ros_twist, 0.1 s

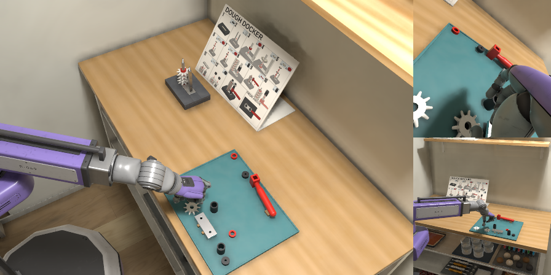R 465 -446 60, 0 0 -100, 89 -45 0, 24, tips 16 18 106, 16 78 105, 6 36 87, -9 31 78, -18 32 70. Base. Camera 29 -940 1172, 45 44 -78, 70 -71 0

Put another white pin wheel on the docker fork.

twist: {linear: {x: -0.017, y: -0.020, z: -0.075}, angular: {x: 0.00, y: 0.00, z: 0.00}}
gripper: {position: 0.024}
thumb: {thumb_x: 0.000, thumb_y: 0.000, thumb_z: 0.000}
index: {index_x: 0.000, index_y: 0.000, index_z: 0.000}
middle: {middle_x: 0.000, middle_y: 0.000, middle_z: 0.000}
ring: {ring_x: 0.000, ring_y: 0.000, ring_z: 0.000}
little: {little_x: 0.000, little_y: 0.000, little_z: 0.000}
cmd_vel: {linear: {x: 0.000, y: 0.000}, angular: {z: 0.00}}
